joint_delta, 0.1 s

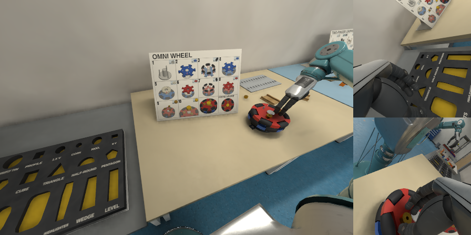R joints 89 85 -68 58 120 -116 -112, 359 -582 94, -1 4 -100, -9 100 4, 27, tips 15 26 125, 23 68 125, 7 67 125. L joints -12 75 61 131 104 -88 0, 363 361 173, 0 0 -100, -82 58 0, 31, tips 15 -24 125, 24 -70 126, 6 -70 125. Torso joints 210. Base. Head -23 44. Camera 186 -31 416, 66 -27 -70, -38 -92 0

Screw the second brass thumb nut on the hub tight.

R630488350490505491461501t500500500i500500500m500500500 L501501501499501499500499t500500500m500501500 B500500500 E501500
